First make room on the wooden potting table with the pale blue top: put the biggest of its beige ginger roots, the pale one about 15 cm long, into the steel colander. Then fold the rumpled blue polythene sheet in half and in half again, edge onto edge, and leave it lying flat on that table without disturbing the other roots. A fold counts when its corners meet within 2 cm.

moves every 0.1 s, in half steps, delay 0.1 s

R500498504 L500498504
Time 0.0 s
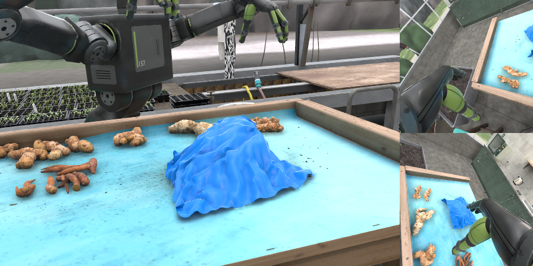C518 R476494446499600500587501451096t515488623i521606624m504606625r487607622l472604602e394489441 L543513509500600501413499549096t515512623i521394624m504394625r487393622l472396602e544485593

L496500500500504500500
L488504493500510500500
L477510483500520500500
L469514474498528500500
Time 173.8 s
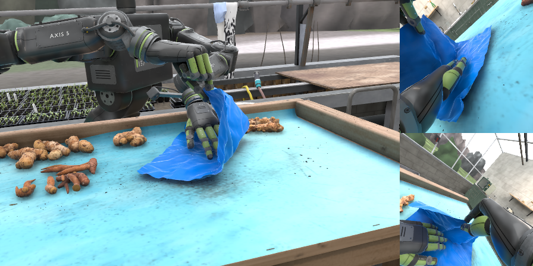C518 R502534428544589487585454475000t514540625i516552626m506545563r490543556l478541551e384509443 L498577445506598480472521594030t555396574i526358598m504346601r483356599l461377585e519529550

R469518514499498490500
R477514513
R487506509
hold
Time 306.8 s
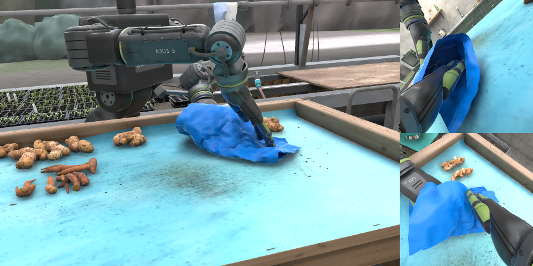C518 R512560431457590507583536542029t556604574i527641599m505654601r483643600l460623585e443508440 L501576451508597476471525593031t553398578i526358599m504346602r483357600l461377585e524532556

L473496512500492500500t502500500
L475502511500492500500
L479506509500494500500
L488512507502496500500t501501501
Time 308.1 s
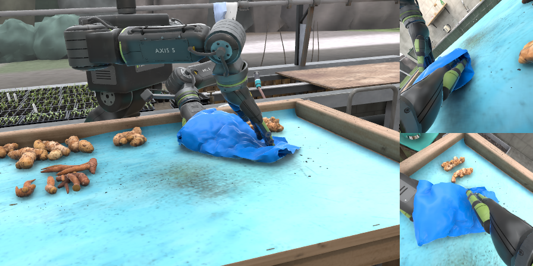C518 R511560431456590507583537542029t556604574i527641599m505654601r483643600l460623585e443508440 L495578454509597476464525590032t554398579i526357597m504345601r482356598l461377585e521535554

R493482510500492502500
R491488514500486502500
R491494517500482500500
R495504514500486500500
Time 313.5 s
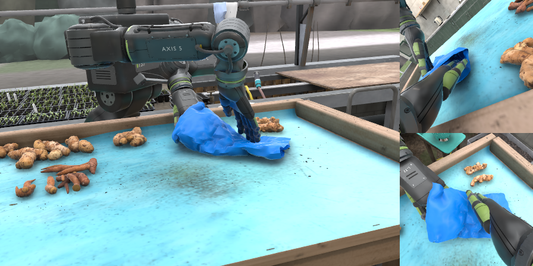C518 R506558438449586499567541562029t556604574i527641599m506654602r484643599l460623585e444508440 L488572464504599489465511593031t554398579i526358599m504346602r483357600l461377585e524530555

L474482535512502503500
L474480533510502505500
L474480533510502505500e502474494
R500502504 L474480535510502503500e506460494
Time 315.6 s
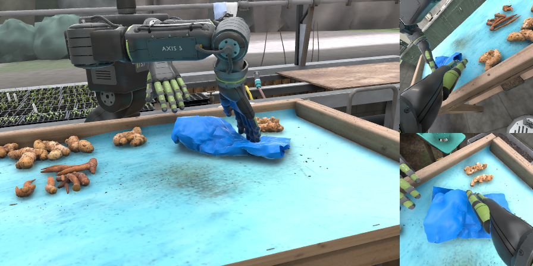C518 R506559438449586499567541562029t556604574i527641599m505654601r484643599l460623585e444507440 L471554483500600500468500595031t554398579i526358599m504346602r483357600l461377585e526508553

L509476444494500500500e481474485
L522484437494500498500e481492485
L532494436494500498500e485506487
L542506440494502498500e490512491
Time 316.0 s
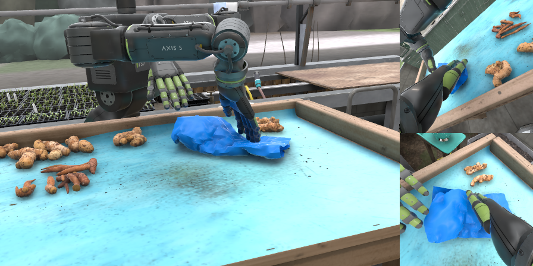C518 R506559438449586499567541562029t556604574i527641599m505654601r484643599l460623585e444507440 L475551470501600497468503595031t555398579i526358599m504346602r483357600l461377585e522503550

Rr498499501 L547514445494502498500e494514496
Rr499499501 L543526458494502500500e498524496
L534532474e502536498
Rr499499501 L527538488496500498500e504536504
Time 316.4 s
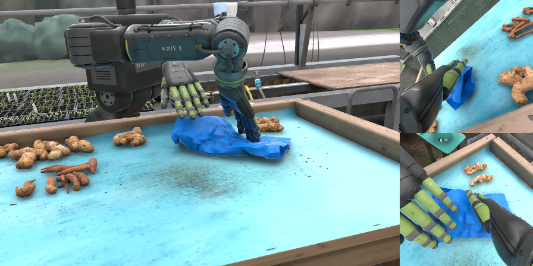C518 R506558438449586499567541562029t556604574i527641599m505654601r483643599l460623585e444507440 L483555459502600494470506595031t554398579i526358599m504346602r483357600l461377585e521507549

Rr499500500 L520546499496500498500
L512536505
L507532510
L501530512500500500500e502530504
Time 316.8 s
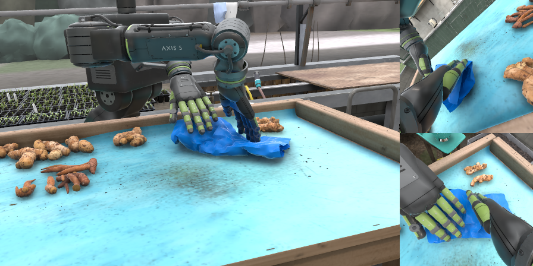C518 R506559438449586499567541562029t556604574i527641599m505654601r484643599l460623585e444507440 L487564458502600492470508595031t554398579i526358599m504346602r483357600l461377585e522514550

L497528514502500500500
L497524518504500502500
Rr498499501 L497518522506500502500
Rr499500501 L496508526508500502500
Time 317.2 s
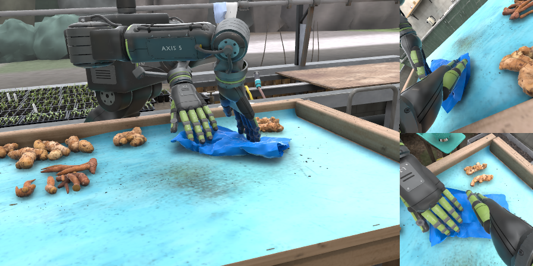C518 R506559438449586499567541562029t556604574i527641599m505654601r484643599l460623585e444507440 L487569461502600494470506595032t554398579i526357598m504346602r483357600l461377585e523518551

L494498528512500503500
Rr498499501 L494490530512500503500
Rr496502497 L494488530512500505500
Rr494502497 L496488526512500505500
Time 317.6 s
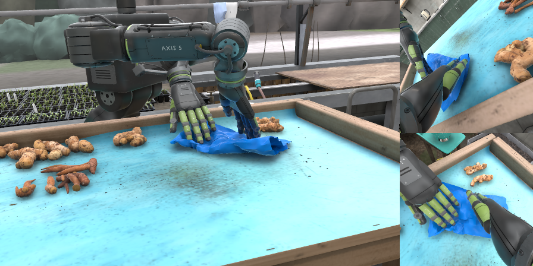C518 R506559438449586499567541562029t556604574i527641599m505654601r484644599l460623585e444507440 L486569467500600501470499595032t554398579i526358598m504346602r483357600l461377585e525518553

L497490522510500503500
Rr494501497 L497494514
Rr495502497
Rr497499501
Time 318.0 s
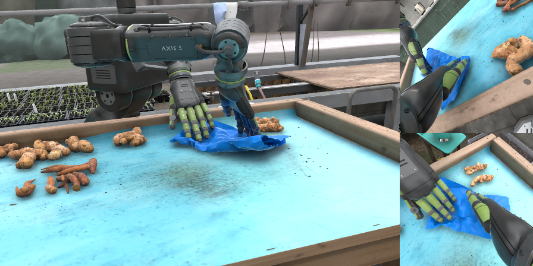C518 R506559438449586499567541562029t556604574i527641599m504655600r482645597l460623585e444507440 L485568471498600506470493595031t554398579i526358598m504346602r483357599l461377585e526517553

Rr501498503
hold
hold
Rr501498503 L498500496498498500500
L497502490496496498500
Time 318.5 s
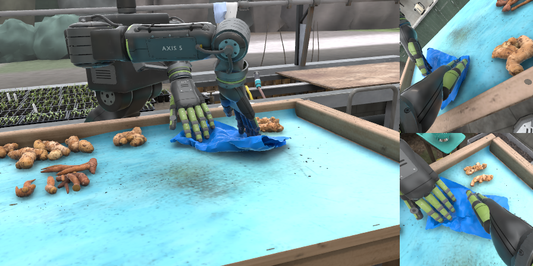C518 R506559438449586499567541562029t556604574i527641599m505654601r482645597l460623585e444507440 L485568471498600506470493595031t554398579i526358598m504346602r483357600l461377585e526517553

Rr501499501 L497502488496494498500
Rr500502498 L497502486494494498500
L497504484492494498500
L497506486494494498500
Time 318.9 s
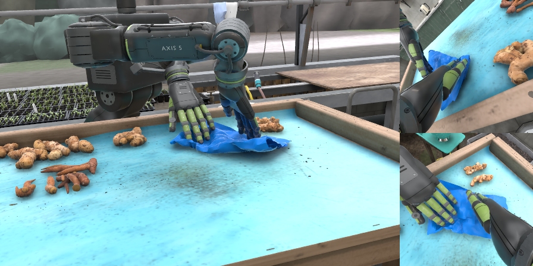C518 R506559438449586499568541561029t556604574i527641599m505654601r482645597l460623585e444507440 L485569467499600503466497594031t554398579i526358599m504346602r483357600l461377585e524518552

Rr500502497 L499504486494496498500
L499504484492498498500
L501504484492498498500
Rr500502497 L501504486494498498500e488518493
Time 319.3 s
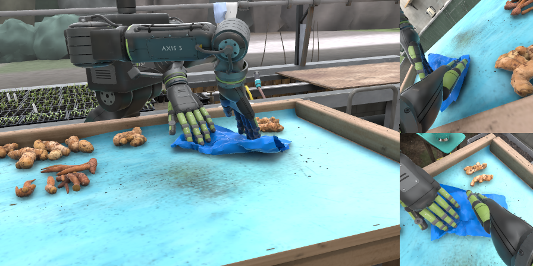C518 R506559438449586499567541561029t556604574i527641599m505654601r482646596l460623585e444507440 L485570463501600498463503593031t555398579i526358599m504346602r483357600l461377585e522519550

L503504486494498498500e490520495
L503504488e490518495
L500500494496500500500e492512496
L500498500498500500500
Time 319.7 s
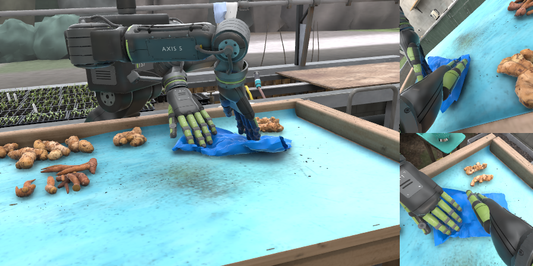C518 R506559438449586499567541562029t556604574i527641599m505654601r483647596l460623585e444507440 L486571459503600494462506592031t554398579i526358599m504346602r483357600l461377585e520522549

hold
L500500504
hold
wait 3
L500486504
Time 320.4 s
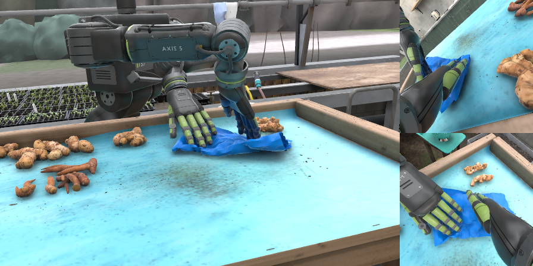C518 R506559438448586499567541562029t556604574i527641599m505655601r483647596l460623585e444507440 L486571459503600494462507592031t554398579i526358599m504346602r483357600l461377585e520523549

L502476508
L507474520502504500500
L512478531504508502500
L518490533504508502500t500500499
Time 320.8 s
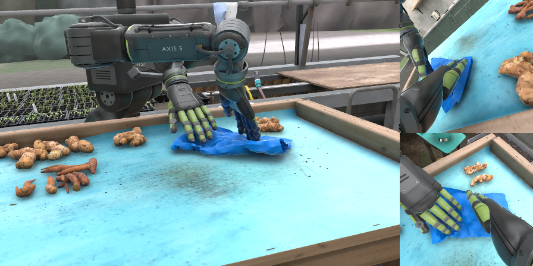C518 R506559438448586499567541562029t556604574i527641599m505655600r483646596l460623585e444507440 L486568461503600494463506593031t555398579i526358599m504346602r483357600l461377585e521521550

L516502531504508502500
L509514521
L503522510502502500500t500499500
L500524506t500499500
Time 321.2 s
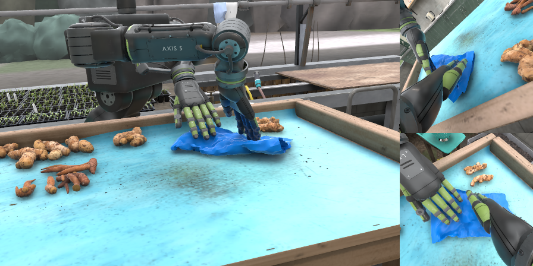C518 R506559438448586499567541562029t556604574i527641599m505655601r483646596l460623585e444507440 L489568467501600496468504595031t554398578i526358599m504346602r483357600l461377585e527522555

L502520504
Lt499501502
R498498504
R498492504 Lt500500501
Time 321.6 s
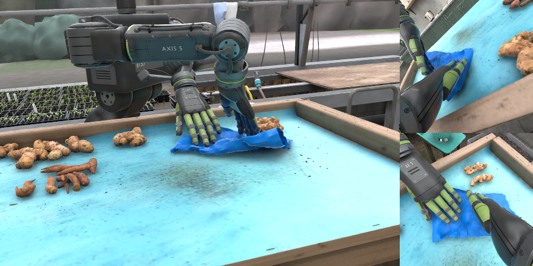C518 R506559438448586499567541562029t556604574i527641599m505655600r483646596l460623585e444507440 L489572467501600497468504595031t554398578i526358598m504345601r483357599l461377585e526524556

R498482502
R500470502 L500500504
R502462500 Lt499500501
R504458496 Lt500500499
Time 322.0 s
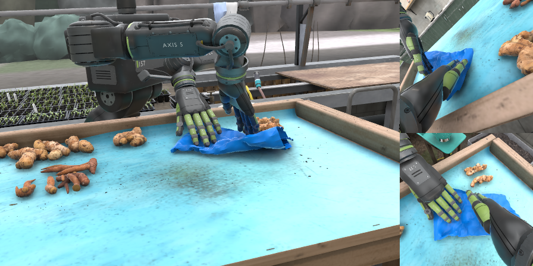C518 R506556438447585499567542561029t556604574i527641599m505654602r483646596l460623585e444506440 L489572467501600496468504595032t554398579i526358598m505345601r483357599l461377585e527524556

R507460490500500498500 Lt501500500
R507474484501504490500 Lt500501501
R505492478499510480500
R502508474500512474500
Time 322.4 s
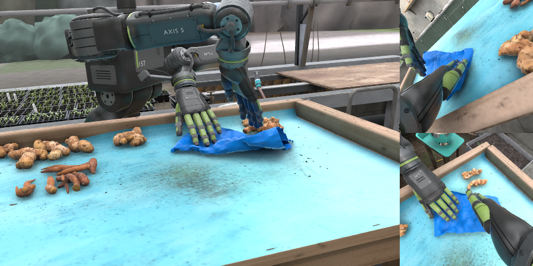C518 R507549435450587499569540561028t556604574i527641599m505654602r483646597l460623585e445503441 L489572468501600496468504595032t554399579i526358598m505345601r483357599l461377585e527524556

R499518476500514472500 L498500502t500499499
R499520478500514470500 Lt501499498
R499520478500514468500
R499522476500514468500
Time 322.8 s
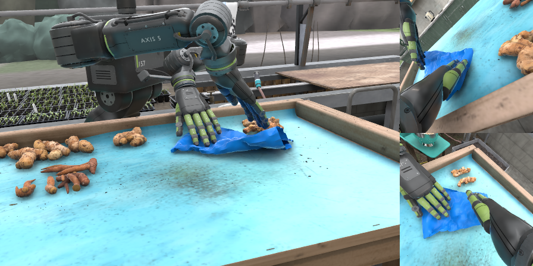C518 R509552430469595504581524554028t556604574i527641599m505654602r483646597l460623585e435507438 L489572467501600496468504595032t554398579i526358598m504345601r483357599l461377585e527524556

R499522476500514470500
R499522478498514470500
R499522478498514470500 Lt500499499
R499524478500514470500
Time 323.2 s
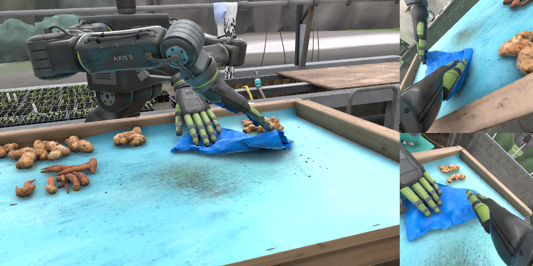C518 R510558424492599506589504545028t556604574i527641599m505654602r483646597l460623585e424512436 L489572467501600496468504595032t555398578i526358598m504345601r483357599l461377585e527524556

R501522478500512472500
R499516484499510478500 Lt499501501
R498510492499506484500
R500504498
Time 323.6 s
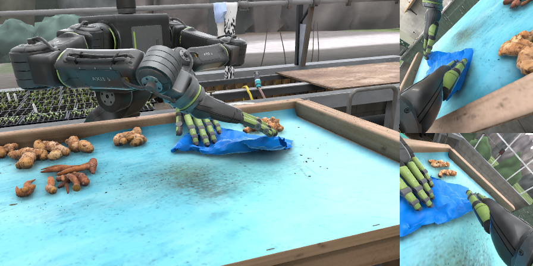C518 R511563420512599507592486536028t556604574i527641599m505654602r483646597l460623585e415516436 L489572467501600496468504595031t554397578i526358598m504345601r483357599l461377585e527524556

R500500500500502498500 Lt501500499
Lt501499499
hold
L500498502
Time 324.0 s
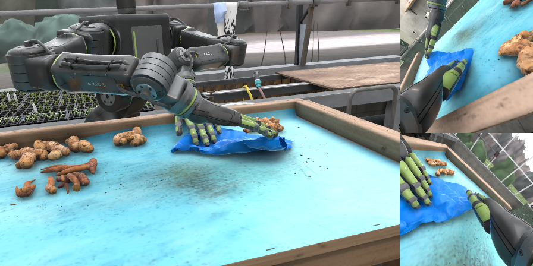C518 R511564419516599506592483535028t556604574i527641599m505654602r483646597l460623585e414517436 L489572467501600496468504595032t555398578i526358598m504345601r483357599l461377585e527524556

L500488502t499500501
L500476502
L502460502e502472496
L510452503t499501502
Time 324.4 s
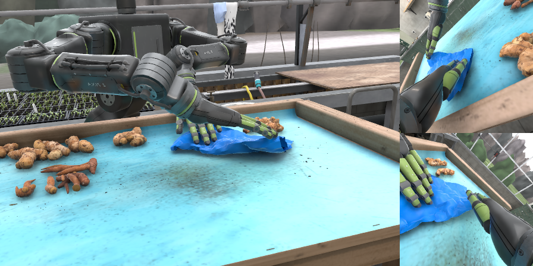C518 R511564419516599506592483535028t556604574i527641599m505654602r483646597l460623585e414517436 L490570467501600497468503595031t554398578i526358599m504346602r483357600l461377585e527523556

L534456500504504500500t499501501
L560470500508506502500
L576478498508508502500t501500499e519480517
L578482497508508502500t501499498e517464515
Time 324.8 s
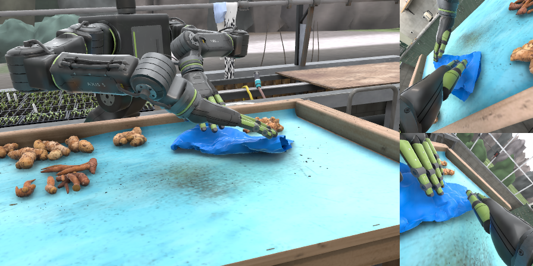C518 R511564419516599506592483535028t556604574i527641599m505654602r483646597l460623585e414517436 L496562467500600500470500596032t553399579i526358599m504346602r483357600l461377585e529518557

L574486496508508502500t501499498e513468513
Re500494500 L568494500506508502500
L564502502504508500500
L562506502504508500500
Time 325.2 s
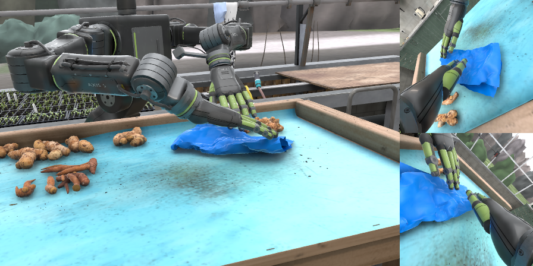C518 R511564419516599507592483535028t556604574i527641599m505654602r483646597l460623585e414517436 L513560467498600506477494597031t554398577i526358599m504346602r483357600l461377585e533512561

L548516501504506500500
L532520500502504500500
L516524503
L506526504
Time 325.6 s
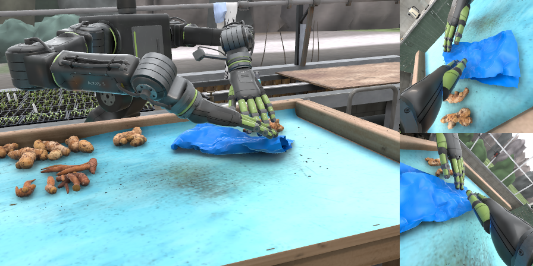C518 R511564419516599506592483535028t556604574i527641599m505654602r483646597l460623585e414516436 L523564466498600509481491598031t554398577i526358599m504346602r483357600l461377585e534515562

R498506504502498498500 L502526504
R496518502506498498500 L500522502
R494532500510498497500 L498510502
R494542500512498495500
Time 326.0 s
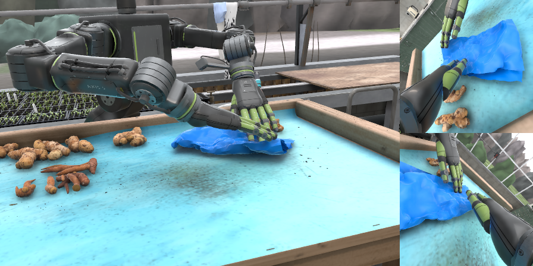C518 R511566419516598509592482535028t556604574i527641599m505654602r483646597l460623585e414517436 L524569466498600508482491598031t554398577i526358599m504345601r483357600l461377585e533518562

R494544500512498497500
R496538500508498498500
R498528502504500498500
R498522504
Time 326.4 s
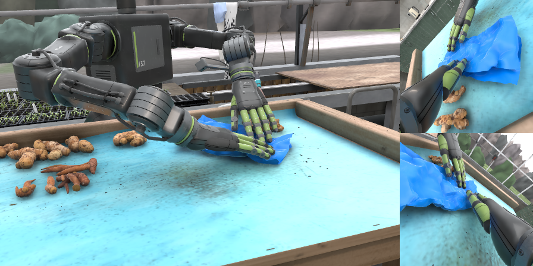C518 R510575419519597517591476535029t556604574i527641599m504654602r483646596l460623585e416522436 L524569466499600508481492598031t554398577i526358599m504345601r483357600l461377585e534518562

R498512504
hold
hold
hold
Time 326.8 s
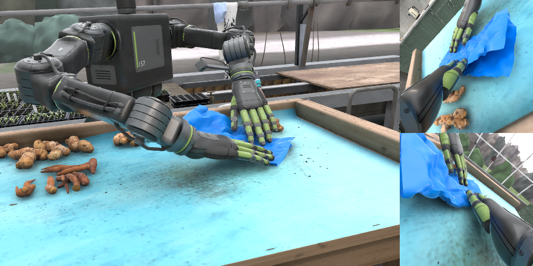C518 R510578419520596518591475534030t556604574i527642598m504655600r483647596l460623585e416524437 L524569466499600508481492598031t554398577i526358599m504345600r483357600l461377585e534518562

hold
hold
hold
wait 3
R500500502
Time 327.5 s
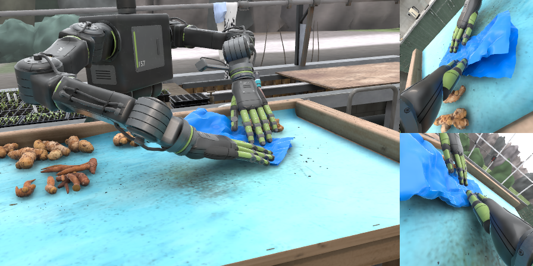C518 R510578419520596518591475534030t556604574i527642598m504655600r483646596l460623585e416524437 L524569466499600508481492598031t554398577i526358599m504345600r483357600l461377585e534518562

hold
hold
hold
hold
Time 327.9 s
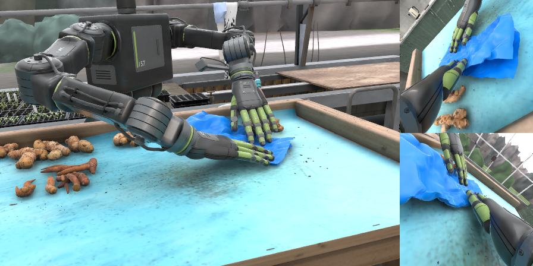C518 R510578419520596518591475534030t556604574i527642598m504655600r483646596l460623585e416524437 L524569466499600508481492598031t554398577i526358599m504345600r483357600l461377585e534518562

hold
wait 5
R500490502
R498478502
R498464494
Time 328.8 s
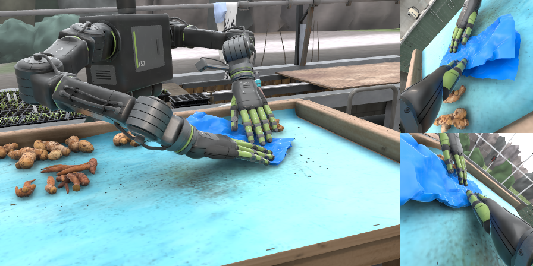C518 R510577419520596518591475534029t556604574i527642599m504654601r483646596l460623585e416524437 L524569466499600508481492598031t554398577i526358599m504345600r483357600l461377585e534518562

R495456482500502502500 L500500504
R490468461500506502500
R487492447500508500500
R492518461500506500500
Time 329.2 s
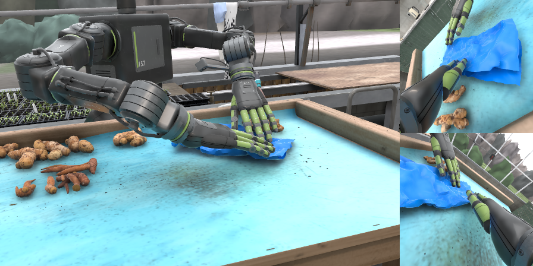C518 R509571412519597517592476532029t556604574i527641599m505654602r483646597l460623585e417521436 L524569467499600508481492598031t554398577i526358599m504345600r483357600l461377585e534518563

R497536484
R498534498e512510503
R498522504
R498512504
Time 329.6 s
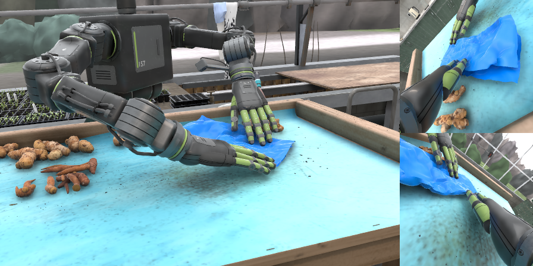C518 R508577408520596517592475530029t556604574i527642598m505654601r483646597l460623585e420524437 L524569466499600508481492598032t554398577i526358599m504345600r483357600l461377585e534518563

R500504502
R500492502
R498482504r499502497
R492466506498498502500
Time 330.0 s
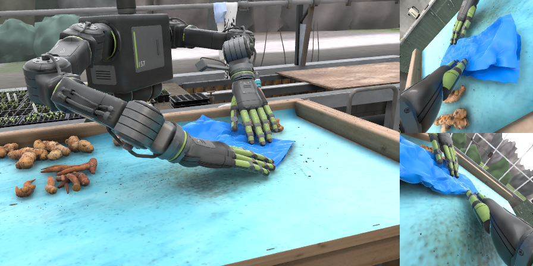C518 R508577408520596517592475530029t556604574i527642599m505654601r483646596l460623585e420524437 L524569466499600508481492598032t554398577i526358599m504345600r483357600l461377585e534518563

R483456509498494500500
R465468516500486500500
R451492521500482500500
R463518516500486500500
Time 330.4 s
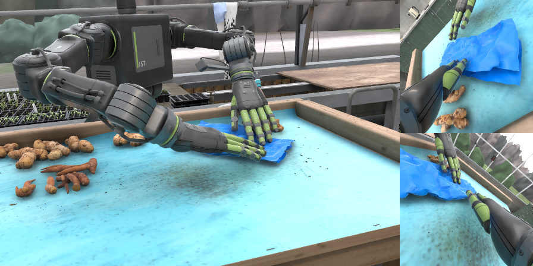C518 R503571410519597518590476536029t556604574i527642599m505654602r482646597l460623585e416521436 L524569467499600508482492598032t554398577i526358599m504345600r483357600l461377585e534518563

R483532509
R496532504
R500526504
R500514504500500502500
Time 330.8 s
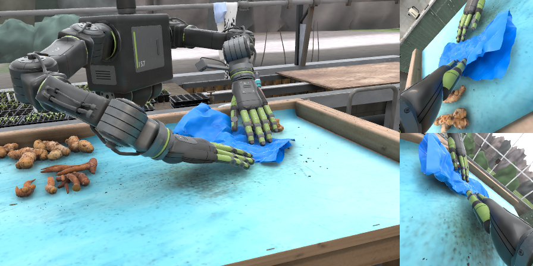C518 R499577411519596519588475540030t556604574i526642599m505655600r482646597l460623585e413523437 L524569466499600508481492598032t554398577i526358599m504345600r483357600l461377585e534518563

R498504502
R500492502
R500480504500498502500r500502497
R492464506500494502500e496480500
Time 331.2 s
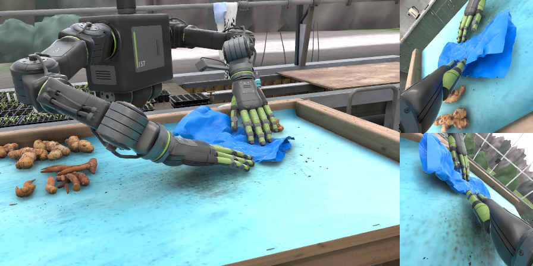C518 R499577411518596519588475540029t556604574i527642599m505654601r482646597l460623585e414524437 L524569466499600508481492598032t554398577i526358599m504345600r483357600l461377585e534518563

R484456507498490502500
R467468510500482500500r500502497
R457492513500474500500
R467518510500480500500
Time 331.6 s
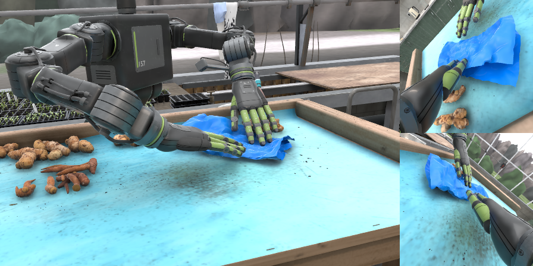C518 R494571412516597521583476549029t556604574i527641599m505654602r482645597l460623585e412520436 L524569467499600508482492598032t554398577i526358599m504345600r483357600l461377585e534518563

R488534507500490500500r500502497
R498534506
R500524504
Rr500502497
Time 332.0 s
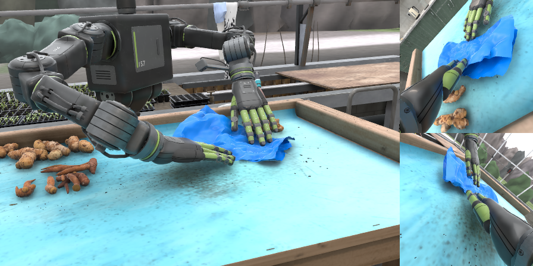C518 R491577413515596522580475555029t556604574i527643598m505654601r483645598l460623585e413523437 L524569466499600508481492598032t554398577i526358599m504345600r483357600l461377585e534518563

hold
Rr499502497
hold
Rr498502497
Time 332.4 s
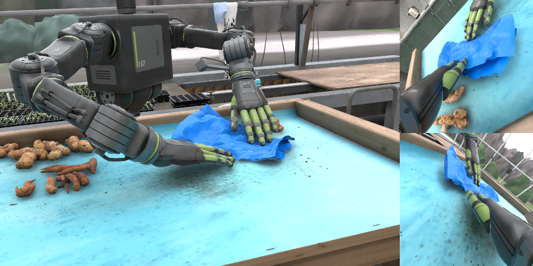C518 R491578413515596522579475555030t556604574i527643597m505654601r483645598l460623585e413523437 L524569467499600508481492598032t554398577i526358599m504345600r483357600l461377585e534518562

hold
hold
L500492502
R498502502 L500482502
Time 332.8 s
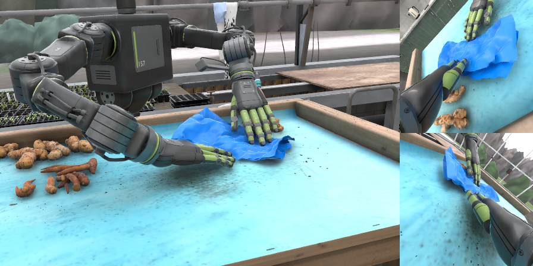C518 R491578413515596522579475555030t556604574i527643598m505654601r482645598l460623585e413523437 L524569467499600508481492598032t554398577i526358599m504345600r483357600l461377585e534518562

L498468502
Rr499502497 L498454502
L498446506502502500500
L495444512504502498500
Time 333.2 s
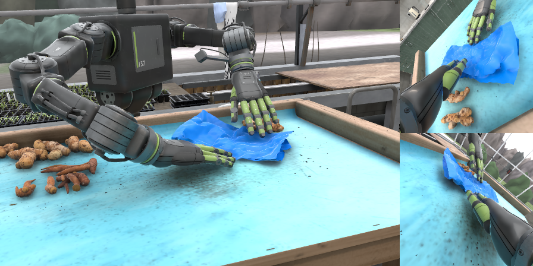C518 R491578413515596522579475556030t556604574i527642598m505655600r482645597l460623585e413523437 L524562467499600509482491598031t554398577i526358599m504346602r483357600l461377585e534515562

Re504502500 L489442521510504495500e498454496
L480440535516506493500e494434494
Rr500502497 L471440544521508491500e492428498
L469444552523510489500
